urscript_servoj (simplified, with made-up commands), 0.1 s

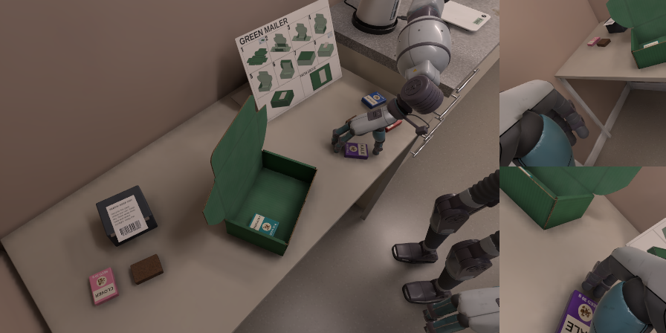R joints 61 50 -91 122 14 -77 92, 520 -138 820, 0 0 -100, 99 -12 0, 105, tips 21 -5 153, 30 121 154, 6 120 154. L joints -11 65 4 133 30 -64 51, 481 400 957, 7 1 -100, -99 -13 -7, 47, tips 21 -25 153, 30 -91 155, 6 -92 155. Torso joints 554. Base. Camera 870 528 1628, 0 -59 -81, -100 0 0
right: servoj([1.0702, 0.8715, -1.5940, 2.1322, 0.2386, -1.3393, 1.6140])
right: rq_move(30)
right: set_thumb([0.021, -0.005, 0.153])
right: set_index([0.030, 0.121, 0.154])
right: set_middle([0.006, 0.120, 0.154])
left: servoj([-0.1957, 1.1294, 0.0719, 2.3271, 0.5182, -1.1216, 0.8819])
left: rq_move(155)
left: set_thumb([0.021, -0.025, 0.153])
left: set_index([0.030, -0.091, 0.155])
left: set_middle([0.006, -0.092, 0.155])
set_torso([0.554])
set_base([0.000, 0.000, 0.0000])

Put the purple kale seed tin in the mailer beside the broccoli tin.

right: servoj([1.0702, 0.8722, -1.5938, 2.1319, 0.2397, -1.3379, 1.6138])
right: rq_move(56)
right: set_thumb([0.021, 0.002, 0.153])
right: set_index([0.030, 0.114, 0.155])
right: set_middle([0.006, 0.114, 0.154])
left: rq_move(154)
left: set_thumb([0.022, -0.024, 0.153])
set_base([0.000, 0.000, -0.0001])
